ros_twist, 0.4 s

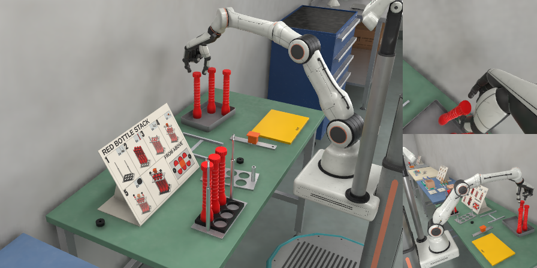R 811 -74 257, 0 0 -100, 98 18 0, 33, tips 22 29 177, 22 104 178, 9 62 105, -14 57 93, -31 56 84. Base. Camera -310 1611 1052, 47 -73 -49, -84 -54 0

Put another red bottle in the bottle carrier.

twist: {linear: {x: 0.001, y: -0.003, z: -0.040}, angular: {x: 0.00, y: 0.00, z: 0.00}}
gripper: {position: 0.033}
thumb: {thumb_x: 0.000, thumb_y: 0.000, thumb_z: 0.000}
index: {index_x: 0.000, index_y: 0.000, index_z: 0.000}
middle: {middle_x: 0.000, middle_y: 0.000, middle_z: 0.000}
ring: {ring_x: 0.000, ring_y: 0.000, ring_z: 0.000}
little: {little_x: 0.000, little_y: 0.000, little_z: 0.000}
cmd_vel: {linear: {x: 0.000, y: 0.000}, angular: {z: 0.000}}
